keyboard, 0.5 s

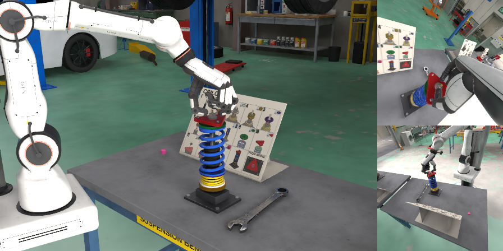R 69 381 1268, 0 100 0, 100 0 -8, 15, tips 24 41 154, 25 92 157, 9 61 105, -14 57 94, -30 55 84. Camera 1391, -1 31 95, 100 2 0

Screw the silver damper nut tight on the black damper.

> x10 thumb 0 6 0 index 0 -11 0
